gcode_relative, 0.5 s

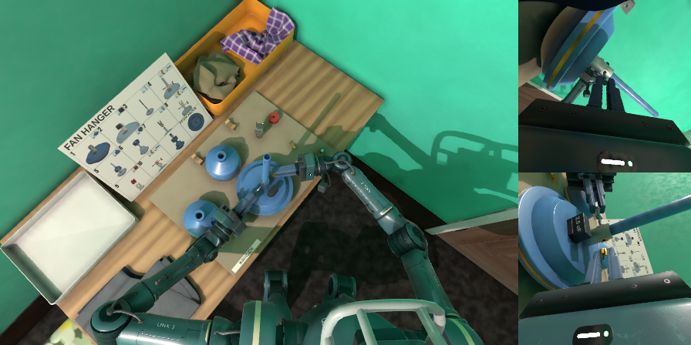R 513 188 113, -21 97 -10, 11 13 99, 12. L 422 262 116, 82 -58 1, 28 41 87, 9. Base. Camera 210 221 1059, 30 2 -95, 8 -100 0

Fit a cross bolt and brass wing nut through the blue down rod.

T1 G91 G1 X0.0 Y0.0 Z0.0 A0.0 B0.0 C0.0 S0.0
T2 G91 G1 X2.9 Y-1.6 Z0.0 A0.0 B0.0 C-0.5 S0.3
